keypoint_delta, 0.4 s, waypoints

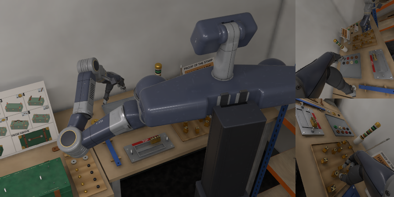R 302 1268 1322, -1 100 1, -86 -1 51, 11, tips 15 29 125, 15 65 125, 6 43 74, -10 40 66, -22 39 60. L -140 1041 1206, 0 100 0, -62 0 -79, 96, tips 15 12 123, 21 -106 124, 4 -106 125, -13 -107 122, -28 -104 102. Base. Camera 2147, 0 66 75, 100 0 0

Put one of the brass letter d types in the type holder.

R506514496499500502506501497t500501500i500500500m500500500l500500500 L500500500 B500500500
